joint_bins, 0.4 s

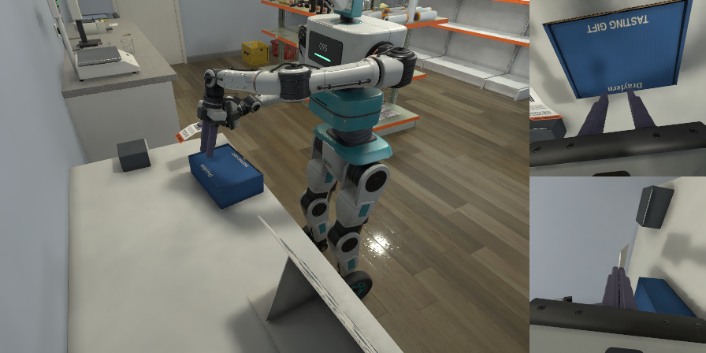R joints -12 29 -10 113 10 -9 -73, 544 -222 943, 95 29 -8, -9 -1 -100, 0. L joints 88 -4 -99 60 78 -78 76, 571 -45 929, 25 5 -97, -17 99 0, 40. Torso joints 408. Base. Camera 761 954 1522, -31 -75 -58, -92 39 -1

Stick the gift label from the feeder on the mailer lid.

110 116 123 147 113 119 126 0 128 128 128 128 128 128 128 80 128 128 128 128
